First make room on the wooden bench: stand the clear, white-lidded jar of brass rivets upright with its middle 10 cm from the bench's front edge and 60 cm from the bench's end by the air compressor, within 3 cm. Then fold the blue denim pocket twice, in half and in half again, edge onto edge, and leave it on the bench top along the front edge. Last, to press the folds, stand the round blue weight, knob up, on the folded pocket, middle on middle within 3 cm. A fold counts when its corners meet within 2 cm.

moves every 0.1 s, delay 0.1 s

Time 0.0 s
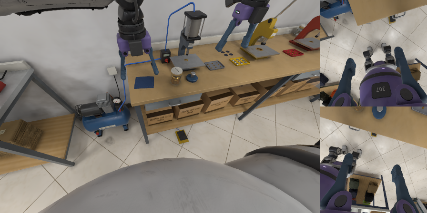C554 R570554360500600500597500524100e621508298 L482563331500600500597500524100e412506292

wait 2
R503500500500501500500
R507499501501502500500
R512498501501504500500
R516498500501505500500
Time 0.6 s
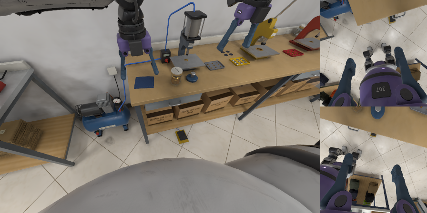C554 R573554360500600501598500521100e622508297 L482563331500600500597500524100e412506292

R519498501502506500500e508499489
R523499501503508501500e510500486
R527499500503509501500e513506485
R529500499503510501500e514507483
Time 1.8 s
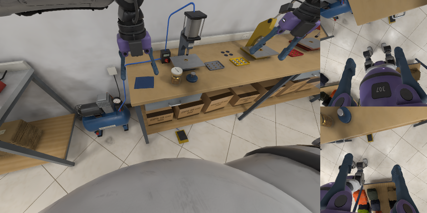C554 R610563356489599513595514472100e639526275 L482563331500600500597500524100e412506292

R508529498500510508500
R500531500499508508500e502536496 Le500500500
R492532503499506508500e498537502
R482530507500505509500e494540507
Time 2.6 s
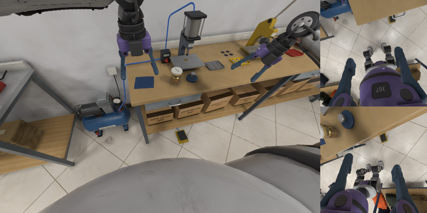C554 R591589363465593512584537461100e634559281 L482563331500600500597500524100e412506292

R443513517501495506500e477522529
R441508516501493505500e475516531
R441505515501491503500e474509532
R443502513501490501500e475502531
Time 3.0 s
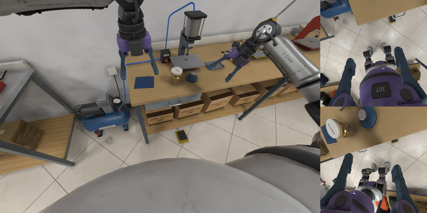C554 R568592369459591509586542470100e623567295 L482563331500600500597500524100e412506292

R448501512502490499500e476496530
R454500510502490498500e478491528
R459499509502491497500e479487526
R464498508502491495500e480483524
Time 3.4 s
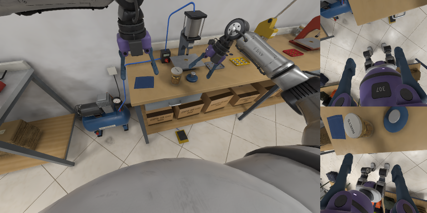C554 R547592374461592505591539484100e612563308 L482563331500600500597500524100e412506292

R468496508503492494500e481480522
R473495508504492494500e482479520
R477495508504493493500e483478518
R481494508504494492500e484476516
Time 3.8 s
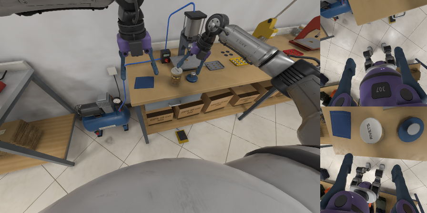C554 R534590378470595505595530497100e604554317 L482563331500600500597500524100e412506292

R485493509504495492500e484476514
R488492509505496492500e486477511
R491492509505496492500e486477510
R494491510505497493500e488478508
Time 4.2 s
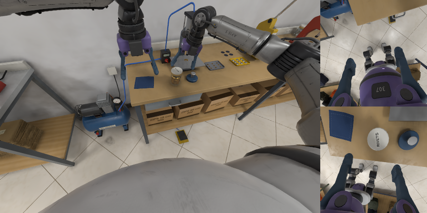C554 R529586382484598510599516506100e597543323 L482563331500600500597500524100e412506292

R497491510505497493500e490479506
R499491508504498493500e492481505
R499492508504499494500e492484503
R500493507504499495500e494485502
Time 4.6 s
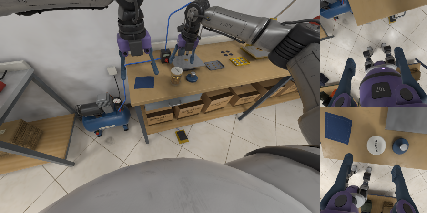C554 R528583386492598515599507509100e593535325 L482563331500600500597500524100e412506292

R501493506503499496500e496488501
R501494505502499497500e496490501
R501495504502500497500e496492501
R501497503e498495500
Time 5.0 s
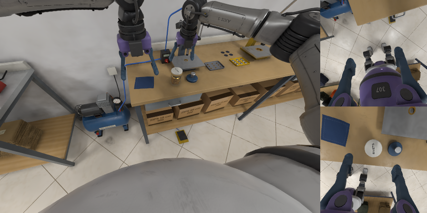C553 R528581388497598519599501511100e591530326 L482563331500600500597500524100e412506292

R501498502501500499500
hold
hold
hold
R498515503
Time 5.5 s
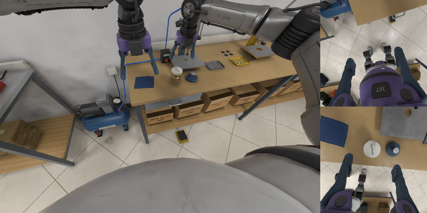C554 R529580388498598520599500511100e591529326 L482563331500600500597500524100e412506292

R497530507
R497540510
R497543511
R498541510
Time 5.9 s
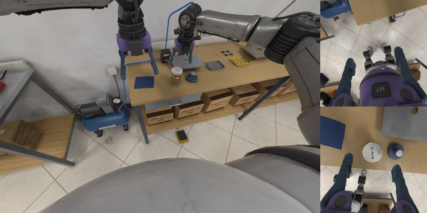C554 R528593392498598519599500511100e587537327 L482563331500600500597500524100e412506291

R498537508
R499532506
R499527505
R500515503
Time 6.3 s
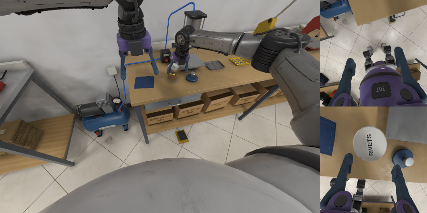C554 R527609395498598520599500511100e583543328 L482563331500600500597500524100e412506291

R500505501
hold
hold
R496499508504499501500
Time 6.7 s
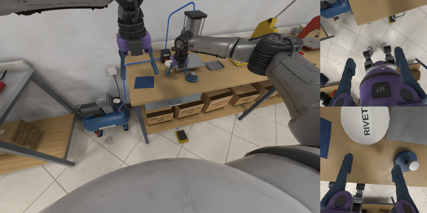C554 R527612396498598520599500511100e583544328 L482563331500600500597500524100e412506292

R492497517509498501500
R491497519510498501500
R492497516509498501500
R496499509
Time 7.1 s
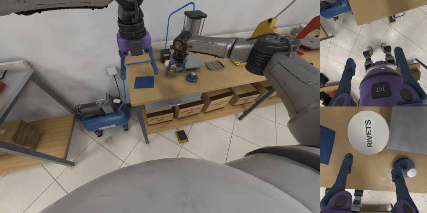C554 R523610403496595532599500514100e581544329 L482563331500600500597500524100e412506292

R499500503502500501500
hold
hold
R494500511
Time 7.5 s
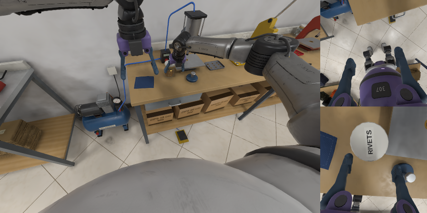C554 R523610404495594534599500514100e581544329 L482563331500600500597500524100e412506292

R487501523
R484501527
R487501524
R492500514
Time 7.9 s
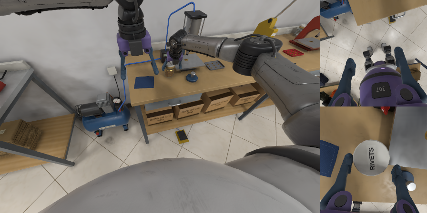C554 R518611413495594534599500514100e566546331 L482563331500600500597500524100e412506291

hold
hold
hold
R500500500500499500460
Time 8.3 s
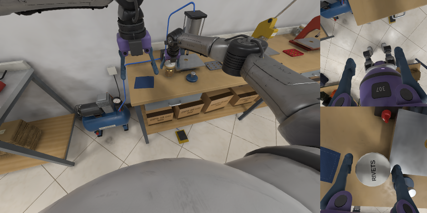C554 R517611415495594534599500514100e564546331 L482563331500600500597500524100e412506292

R500500500500500500460
R501500500500500500460
R500500500500500500460
R501500501500500500490
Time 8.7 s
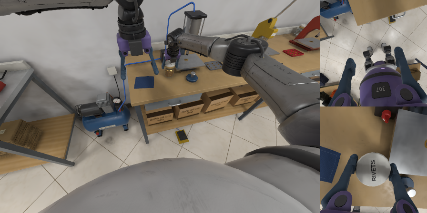C554 R517611415495594534599500514072e564546331 L482563331500600500597500524100e412506292

R500500500500500500490
R500496500500500500490
R500488500500500500490
R500481500
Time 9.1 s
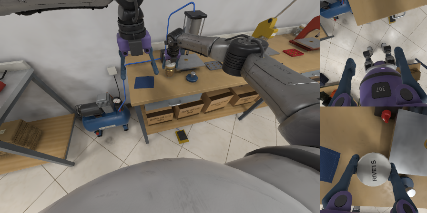C554 R517610415495594534599500514072e564545331 L482563331500600500597500524100e412506291

R500480500
R499484500
hold
R500497499
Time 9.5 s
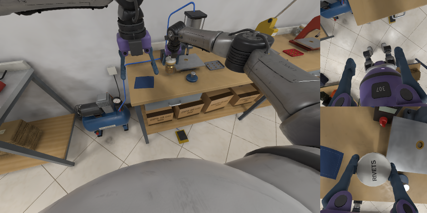C554 R517603415495594534599500514072e565543331 L482563331500600500597500524100e412506291

hold
R500498500
hold
hold
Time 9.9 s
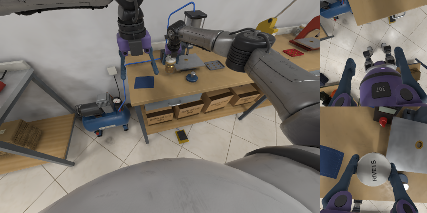C554 R517603415495594534599500514072e565543331 L482563331500600500597500524100e412506291

hold
R504498485
R510498470
R519498460
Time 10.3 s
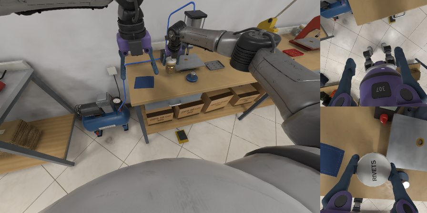C554 R519603409495594534599500514072e574542330 L482563331500600500597500524100e412506291

R527498457499501500500
R537499464499505500500
R545499472499509500500
R550500478499510500500
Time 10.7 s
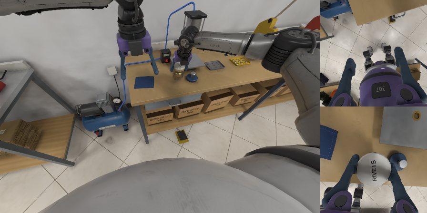C554 R534603393497594535600500507072e596540324 L482563331500600500597500524100e412506291

R552499483499510500500
R554499488499511500500
R554499493500511499500e531494479
R553499503500510499500
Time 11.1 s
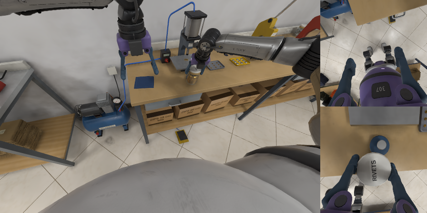C554 R559603388504594534599500489072e612538314 L482563331500600500597500524100e412506291

R551498513500509500500
R549498521500509500500
R546499526500509500500
R545499529500508500500
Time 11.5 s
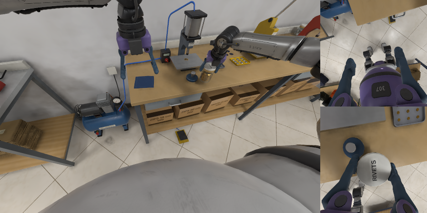C554 R578602396507594533597501477072e616538310 L482562331500600500597500524100e412506291

R543500529500508499500
R539506526501507499500
R532512521501506499500
R519516512
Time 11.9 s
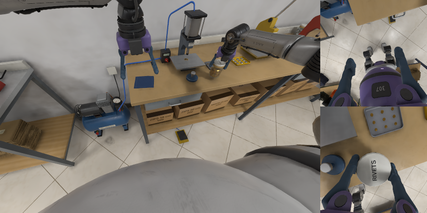C554 R596606407511594532594500467072e612541314 L482562331500600500597500524100e412506291

R506517505501501500528
R500510500
R499502499
hold
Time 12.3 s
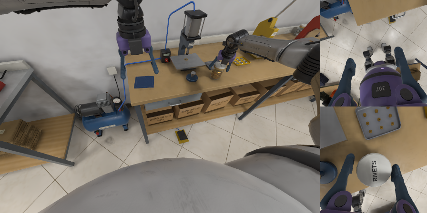C553 R597610408511594533594501466100e611543314 L482562331500600500597500524100e412506292

hold
hold
hold
R498486495
R495471490
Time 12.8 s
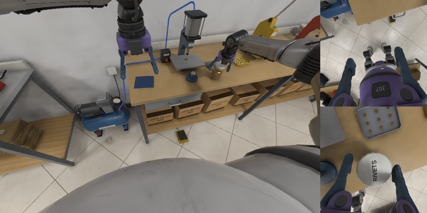C554 R597610408511594532594500466100e612542314 L482562331500600500597500524100e412506291

R490462487499502500500
R482463486499506501500e506482496
R473475489498515504500
R465490493496524506500
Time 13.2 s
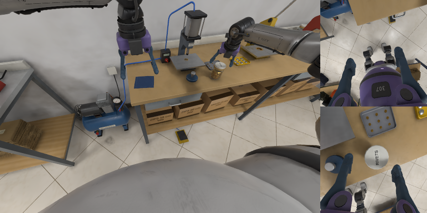C554 R591595403512594532592501460100e614536312 L482563331500600500597500524100e412506292

R459499495495527507500
R457501496495528507500
R457502495495528506500
R457502495496528506500
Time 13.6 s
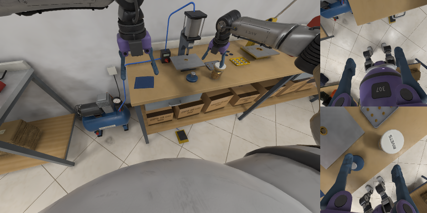C554 R574594400513597519567506426100e603536320 L482563331500600500597500524100e412506292

R456502496496528507500
R457503496496528507500
R457503496496528507500
R456502496496527507500
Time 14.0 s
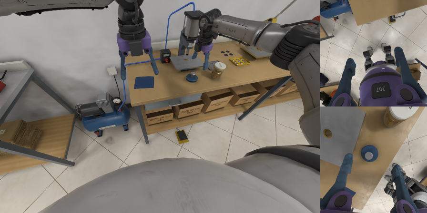C554 R554595398509599508529505405100e590537326 L482563331500600500597500524100e412506292

R456502496496527506500
R456503496497528506500
R457505496501528508500
R458505497505527508500 L500503500501500500500
